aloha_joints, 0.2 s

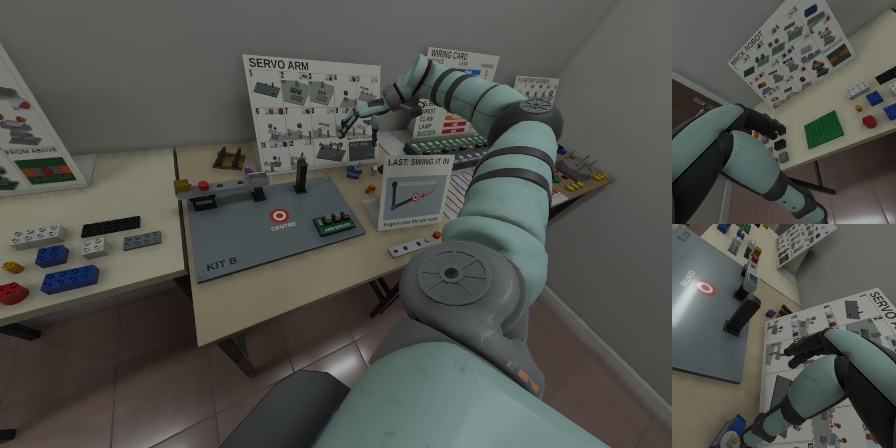R joints 68 107 -70 64 -53 84 83, 474 -583 949, 1 8 -100, 76 64 6, 81, tips 13 -10 103, 17 89 104, 3 81 106. L joints 106 89 -54 118 123 -107 90, 492 251 1102, 0 0 -100, -100 0 0, 81, tips 13 10 103, 18 -89 104, 3 -90 105. Torso joints 155. Base. Head -49 41. Camera 174 -65 1262, 32 -57 -75, -73 -66 19
[1.846, 1.559, -0.940, 2.063, 2.150, -1.874, 1.576, 1.00, 0.013, 0.010, 0.103, 0.018, -0.089, 0.104, 0.003, -0.090, 0.105, 1.194, 1.862, -1.213, 1.120, -0.924, 1.473, 1.443, 1.00, 0.013, -0.010, 0.103, 0.017, 0.089, 0.104, 0.003, 0.081, 0.106, 0.155, 0.000, 0.000, 0.000, -0.857, 0.710]

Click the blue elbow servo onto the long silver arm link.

[1.846, 1.559, -0.940, 2.063, 2.150, -1.874, 1.576, 1.00, 0.013, 0.010, 0.103, 0.018, -0.089, 0.104, 0.003, -0.090, 0.105, 1.194, 1.862, -1.213, 1.120, -0.924, 1.473, 1.443, 1.00, 0.013, -0.010, 0.103, 0.017, 0.090, 0.104, 0.003, 0.090, 0.106, 0.154, 0.000, 0.000, 0.000, -0.857, 0.710]
